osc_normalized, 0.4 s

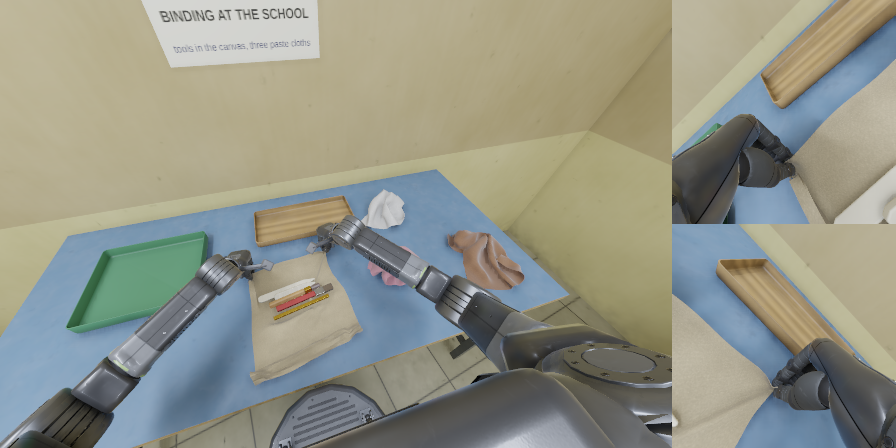R 549 -123 24, 5 1 -100, 97 24 5, 0, tips 15 42 125, 22 51 126, 4 47 126, -12 47 122, -28 49 109. L 514 133 25, 5 0 -100, -100 6 -5, 0, tips 14 -39 126, 21 -52 126, 3 -47 126, -13 -47 122, -27 -49 110. Base. Camera 70 -22 663, 66 -19 -73, -27 -96 0

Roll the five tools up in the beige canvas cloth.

[0.046, -0.051, 0.000, -0.014, 0.002, -0.020, 0.99, 0.000, 0.000, 0.000, 0.000, 0.000, 0.000, 0.000, 0.000, 0.000, 0.000, 0.000, 0.000, 0.000, 0.000, 0.000, 0.112, -0.040, 0.004, 0.012, 0.002, -0.048, 1.00, 0.000, 0.000, 0.000, 0.000, 0.000, 0.000, 0.000, 0.000, 0.000, 0.000, 0.000, 0.000, 0.000, 0.000, 0.000, 0.000, 0.000, 0.000]
